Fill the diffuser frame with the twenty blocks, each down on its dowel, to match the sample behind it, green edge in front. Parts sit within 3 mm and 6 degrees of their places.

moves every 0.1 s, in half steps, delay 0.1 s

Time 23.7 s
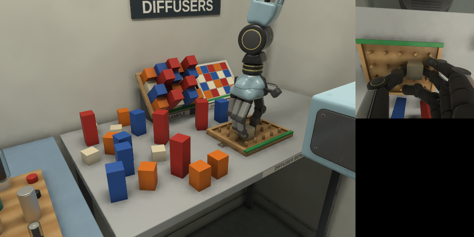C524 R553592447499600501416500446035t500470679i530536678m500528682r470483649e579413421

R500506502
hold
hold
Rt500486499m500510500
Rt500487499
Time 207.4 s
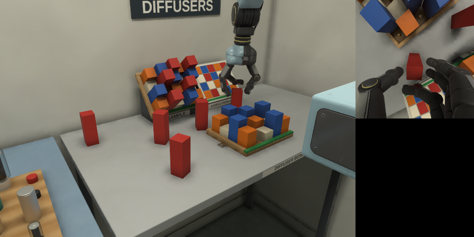C524 R556577503499600507401498511056t500459676i530537678m500539678r470483649e565420424

Rt500512500m500491500
hold
Rm500491500
Rm500492500
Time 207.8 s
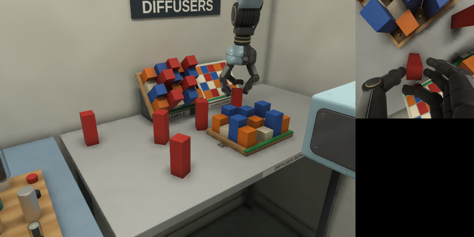C524 R556577503499600507401498511038t500469676i530537678m500530678r470483649e565420424

Rt500503500m500493500
Rt500505500m500490499
Rt500507500m500489498
Rt500509499m500488497
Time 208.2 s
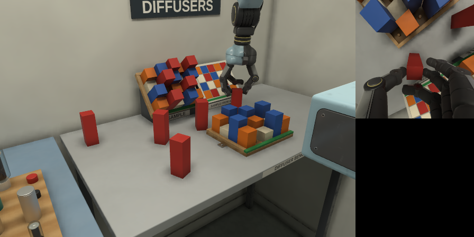C524 R556577503499600507401498511035t500469677i530537678m500528679r470483649e565420424

Rt500511498m500487496
R500502500t500513497
Rt500514496
hold
R500500500
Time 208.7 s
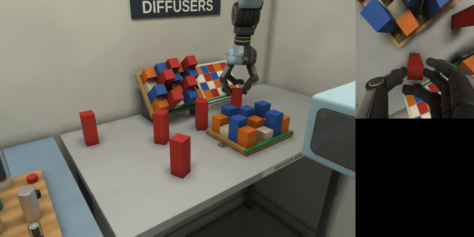C524 R556577503499600507401498511034t500472677i530537678m500529679r470483649e565420424

R500492500
R500484502
R500468502
R498456500500496500500e496478478
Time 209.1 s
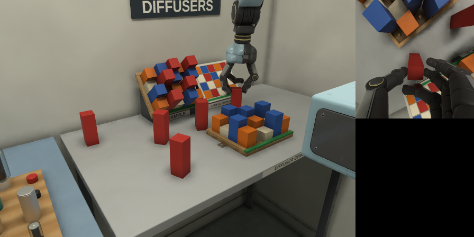C524 R556574504499600507401498511034t500472676i530537678m500530679r470483649e565418422

R495444492500488500500e502468470
R491440481500478500500
R493444467500472500500
R494456451498468500500
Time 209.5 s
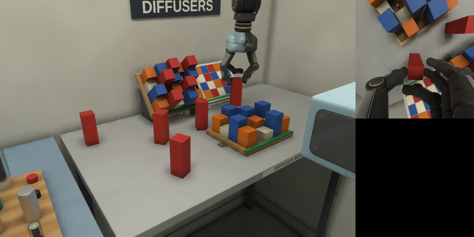C524 R555563500497600507400498497034t500472676i530537678m500530679r470483649e567410415

R493468441498466502500
R493472437498464502500
R495472439498464502500
R495470441500464502500
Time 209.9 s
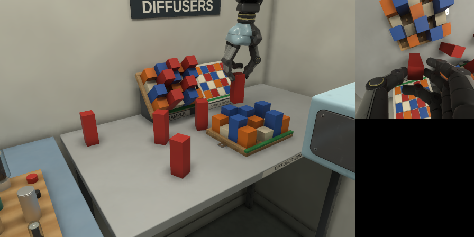C524 R553556486495600506405497470034t500472676i530537678m500530679r470483649e573402408

R493468441500464502500
R491466439498466500500
R490470445498472500500
R490478453498478502500
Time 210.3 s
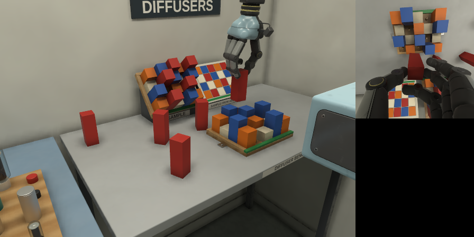C524 R551550475493600505414496449034t500472676i530537678m500530679r470483649e578394399

R495490465498486502500
R498498476498492500500
R499510488
R498516496
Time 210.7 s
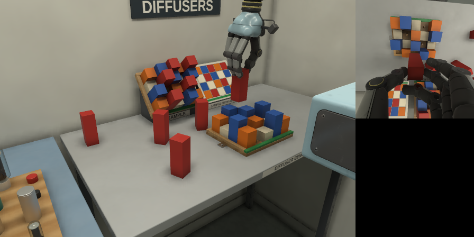C524 R550550470493600504417496444034t500472676i530537678m500530679r470483649e580392397

R502514500
R502504502
hold
hold
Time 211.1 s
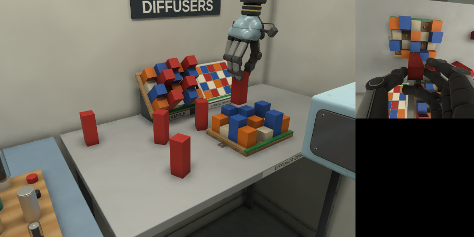C524 R551551470493600503417496445034t500472676i530537678m500530679r470483649e579393398

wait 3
R500502500
R500508500
R500512500
R498514498
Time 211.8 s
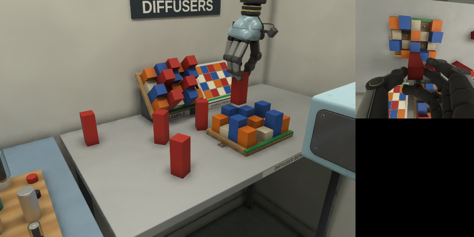C524 R551552470493600503417496445034t500472676i530537678m500530679r470483649e579394399

R498516496
R498518496
R500520496
R500518498
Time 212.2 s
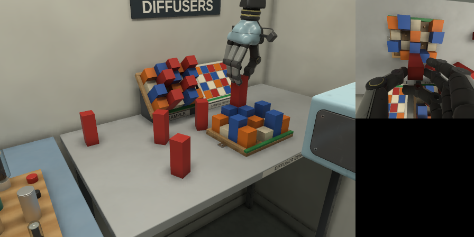C524 R550556470493600503417496445034t500472676i530537678m500530679r470483649e578396401

R498512498
R498506498
hold
R500500498
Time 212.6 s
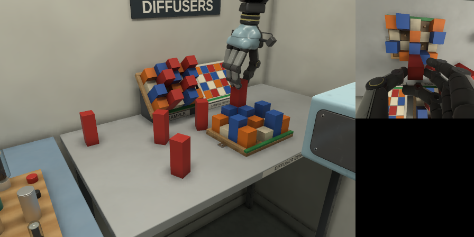C524 R550558469493600503417496445034t500472676i530537678m500530679r470483649e578396402

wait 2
R500500500
R502502500502500502500
R502506500
R502510500
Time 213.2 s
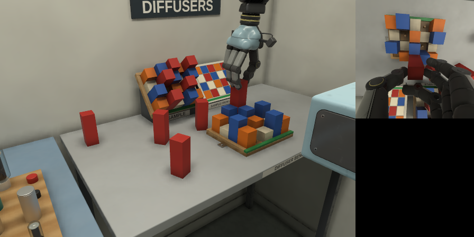C524 R550559469492600504417496445034t500472676i530537678m500530679r470483649e579396402

R500514502
R498518502
R500518502e489510513
R502518500
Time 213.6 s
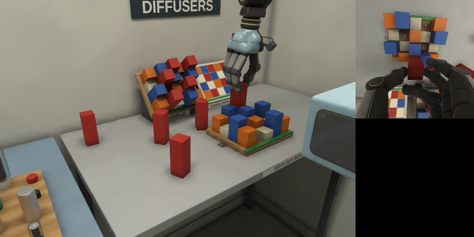C524 R550562470492600504417495445034t500472676i530537678m500530679r470483649e578398405

R502520498
R502522498
R502522498
R502520500
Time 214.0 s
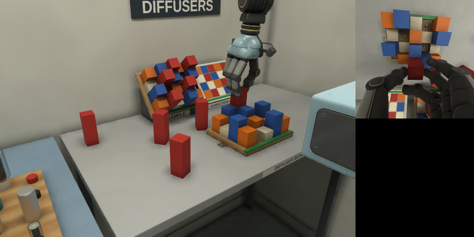C524 R551566470492600504417495445034t500472676i530537678m500530679r470483649e577400408

R500522500
R498522500
R498522498
R498518500
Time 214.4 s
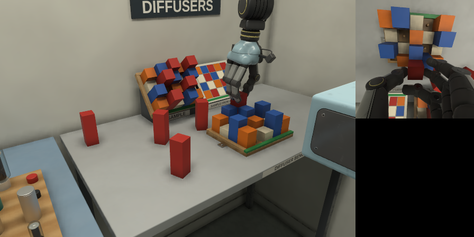C524 R551571469492600504417495445034t500472676i530537678m500530679r470483649e576403411

R500516498
R500512498
hold
hold
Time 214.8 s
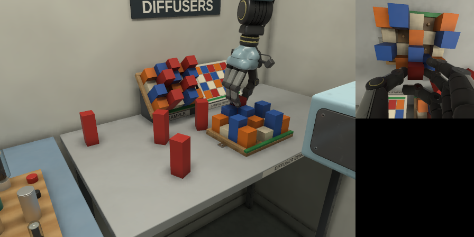C524 R551574469492600504417496445034t500472676i530537678m500530679r470483649e576405412

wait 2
Rt500486500m500509500
Rt500486499
Rt500487499m500509500
Rt500489499m500507499
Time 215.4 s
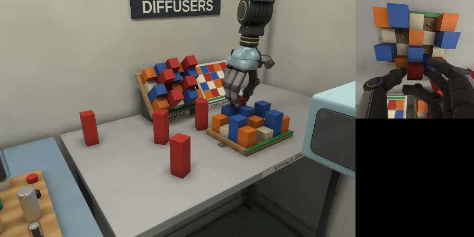C524 R550574469492600504417496445053t500461676i530537678m500537679r470483649e576405412

Rt500496500m500502499
Rt500500501m500500499
Rt500503500
Rm500499500
hold
Rt500501500
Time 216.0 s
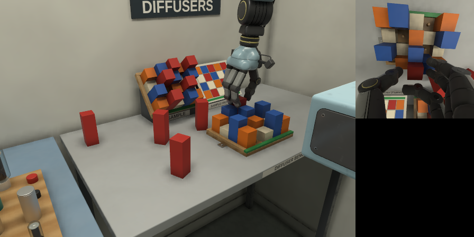C524 R551574469492600504417495445056t500459676i530537678m500539678r470483649e576405412

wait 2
R500490500
R498478500
R494470500500504500500
R486470499500508500500
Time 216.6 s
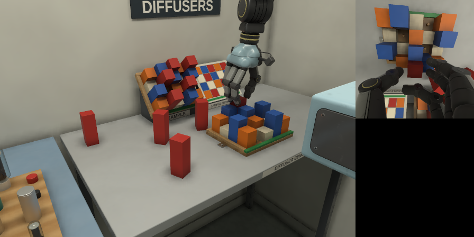C524 R550570469492600504416495445056t500459676i530537678m500539678r470483649e576402410

R472478502502514500500
R458486505502518498500
R441494505502524498500
R427496506504530500500
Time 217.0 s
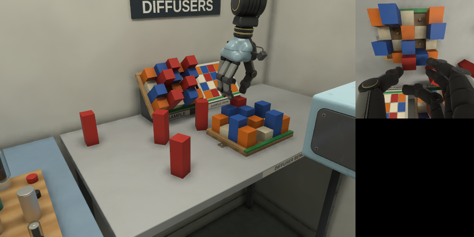C524 R540567470493600507409497459056t500459676i530537678m500539678r470483649e569401406

R421494508506536500500
R421490510506536498500
R427496508506532498500
R435506507504526498500e428518476
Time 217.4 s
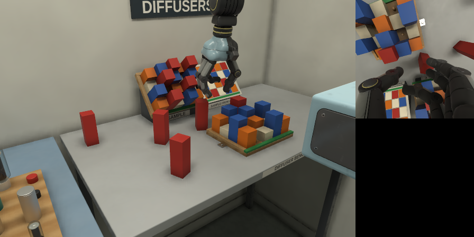C524 R526566472495599512402498479056t500459676i530537678m500539678r470483649e553403401

R454522504504518500500e441526489
R465532505502512500500
R482538503502506500500
R492538501
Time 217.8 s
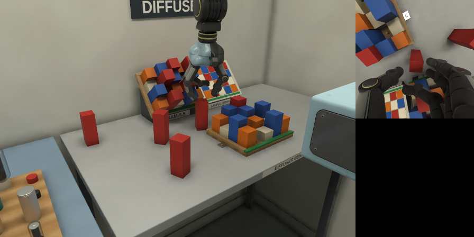C524 R519572473497599513401498489056t500459676i530537678m500539678r470483649e544409400

R498532498
R498524498
R500512500
hold
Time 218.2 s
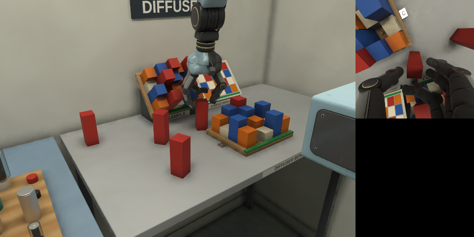C524 R518577473497599514401498489056t500459676i530537678m500539678r470483649e542412403

hold
R500500500
hold
R500504500
R502506498
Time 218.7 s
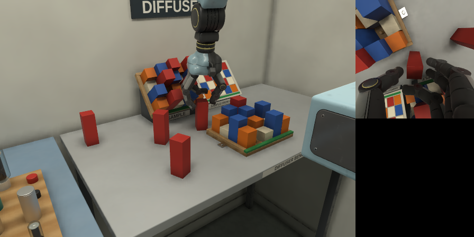C524 R518577473497599514401498489056t500459676i530537678m500539678r470483649e542412403

hold
hold
hold
Rt500512500m500491500
hold
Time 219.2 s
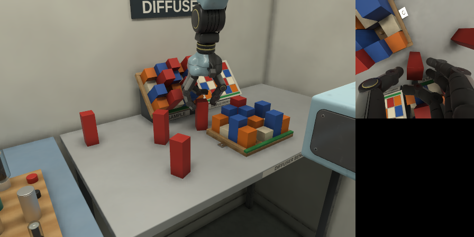C524 R518578473497599514401498489052t500461676i530537678m500537678r470483649e542412403

Rm500491500
Rm500492500
Rt500503500m500492500
Rt500504500m500490499
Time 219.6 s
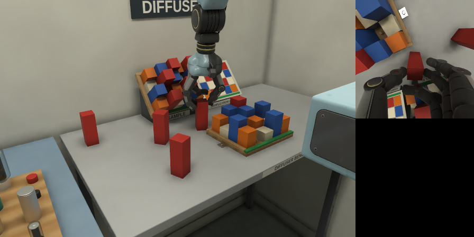C524 R518578473497599514401498489036t500469676i530537678m500528679r470483649e542412403

Rt500506500m500489498
Rt500508499m500487496
Rt500510498m500487496
Rt500512496
Rt500513495
hold
R500498500
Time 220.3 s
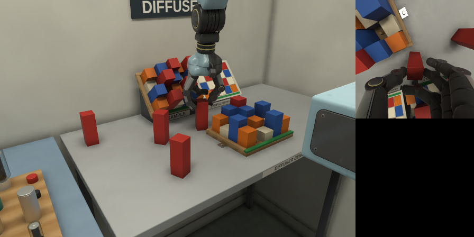C524 R518578473497599514401498489034t500471676i530537678m500529679r470483649e542412403

R500490500
R500480500
R498466502
R498454502
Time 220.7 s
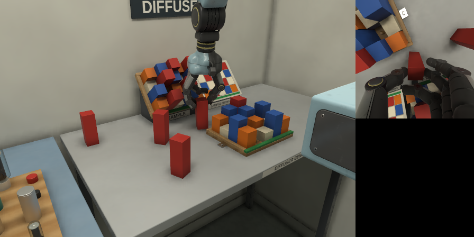C524 R518575472497599514401498489034t500472675i530537678m500530679r470483649e543410402

R498438502
R500426500
R504412500500494500500
R514410499500488500500
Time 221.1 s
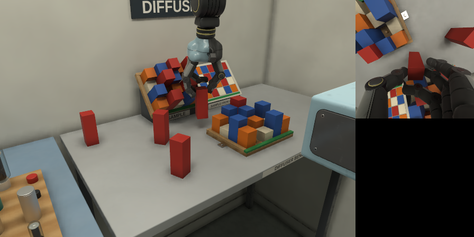C524 R518562473496599514401498489034t500472675i530537678m500530679r470483649e548402394

R530416504498484500500e549454468
R544428507498482500500e552462476
R561446513498480500500e559468489
R579464514500478500500e566476499
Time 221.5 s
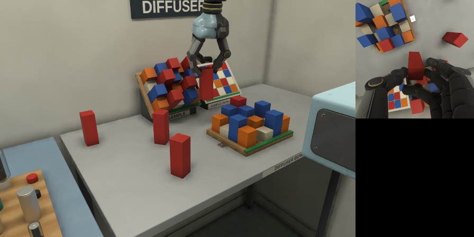C524 R526545474494599513403498475034t500472675i530537678m500530679r470483649e559394389

R595478515500476502500e571480510
R601488516498474502500
R603498516498474502500
R601502518500474500500
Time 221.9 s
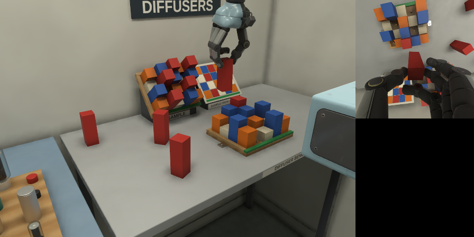C524 R546542477491599511409497458034t500472675i530537678m500530679r470483649e573390391

R593502515500478500500
R581504510500484500500
R563510509498488500500
R548516508500492500500
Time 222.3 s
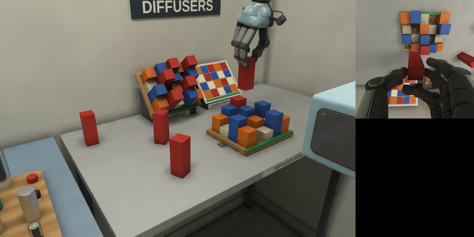C524 R562543480490599510415497448034t500472675i530537678m500530679r470483649e584390395

R529526508500494500500
R516536503
R504536502
R500530500
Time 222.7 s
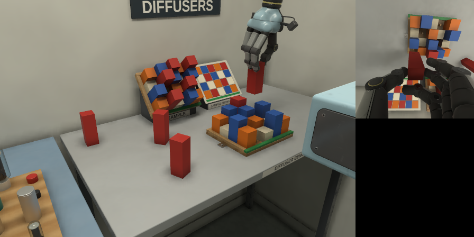C524 R567549481489599509417496444034t500472675i530537678m500530679r470483649e587393400

R498514500
hold
hold
hold
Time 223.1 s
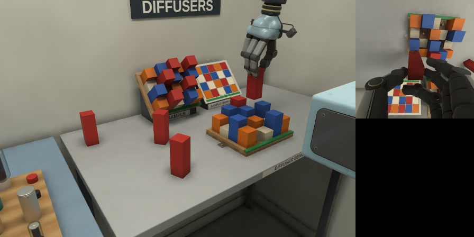C524 R567551481489599510417496444034t500472675i530537678m500530679r470483649e586394401

R504502500498498504500
R506504502498498506500
R506504502
R502504500
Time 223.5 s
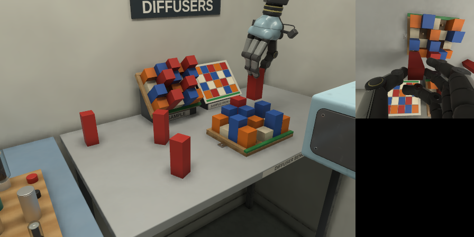C524 R568552481487599508418494444034t500472675i530537678m500530679r470483649e589395402

R498508498e496506506
R502514500e495508510
R504518500e499510512
R504518500e501510512
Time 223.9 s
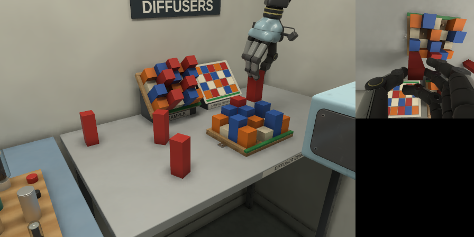C524 R568555481487599508418494444034t500472675i530537678m500530679r470483649e589396404

R502518498
R502518500
R502520500
R502522500
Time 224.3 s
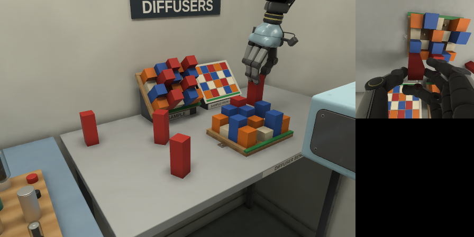C524 R568559481487599508418494444034t500472675i530537678m500530679r470483649e589398407

R498522498
R498520498
R498518500
R500518500
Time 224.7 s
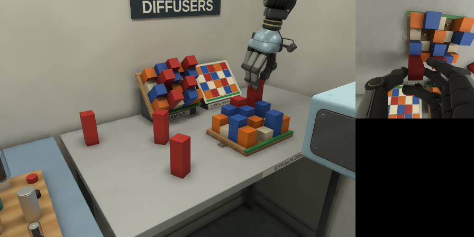C524 R568563481487599508418494444034t500472675i530537678m500530679r470483649e589400410

R500520500
R500520498
R498522498
R498522498
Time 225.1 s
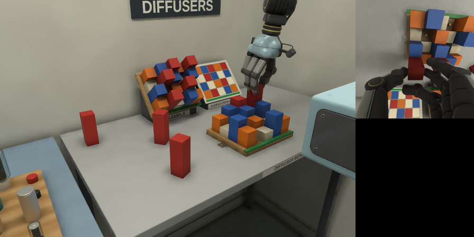C524 R568568481487599508418494444034t500472675i530537678m500530679r470483649e589403412

R500522500
R502522502
R502522502
R502522500
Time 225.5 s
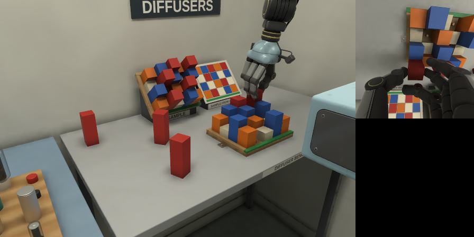C524 R568572481487599508418494444034t500472675i530537678m500530679r470483649e589405416

R502516498
R500510498
R500504500
hold
